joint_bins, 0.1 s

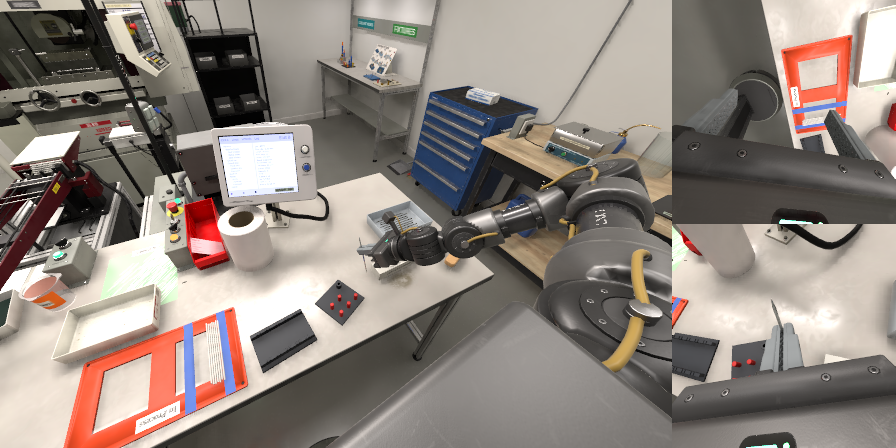R joints 76 75 -120 123 5 -29 -99, 496 -361 155, 73 30 -62, 36 -93 -2, 2. L joints 140 55 -135 123 -75 22 -150, 419 401 349, 1 -1 -100, 87 -50 1, 110. Torso joints 920. Base. Camera 119 -44 721, 62 -37 -69, -51 -86 0

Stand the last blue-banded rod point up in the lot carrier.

118 132 126 119 149 147 120 0 128 128 128 128 128 128 128 255 128 128 128 128
